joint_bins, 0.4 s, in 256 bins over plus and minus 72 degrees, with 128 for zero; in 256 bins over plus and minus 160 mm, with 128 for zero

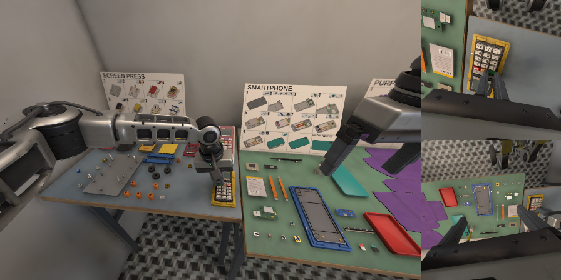R joints 104 73 -69 129 -64 113 -118, 289 -277 250, 0 0 -100, 0 100 0, 110. L joints 90 12 -102 89 94 -68 68, 425 -41 36, -2 -18 -98, 13 97 -18, 12. Torso joints 402. Base. Camera 126 -3 440, 80 -3 -60, -3 -100 0

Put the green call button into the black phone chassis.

128 128 128 128 128 128 128 255 128 128 128 128 128 128 128 17 128 128 128 128
